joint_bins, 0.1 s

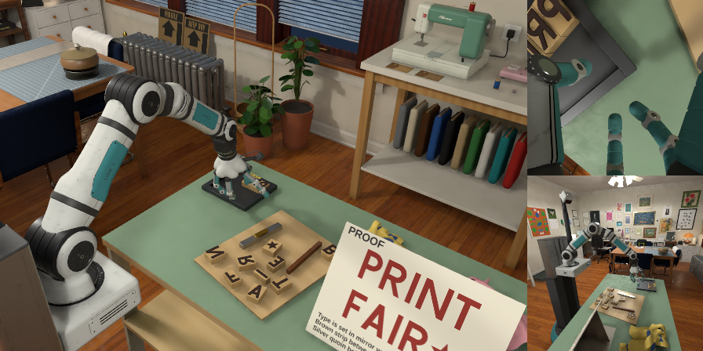R joints -8 42 88 -4 40 -163, 703 85 77, 18 -1 -98, -98 10 -18, 54, tips 0 -53 147, 111 -36 129, 15 21 147, -15 21 147, -111 -36 129. Torso joints 654. Base. Camera -298 -827 1044, 65 52 -56, 63 -78 1

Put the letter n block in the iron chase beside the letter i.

132 116 149 128 119 129 88 128 128 128 128 128 128 128 128 128 128 128 128 128 128 128 128 128 128 128
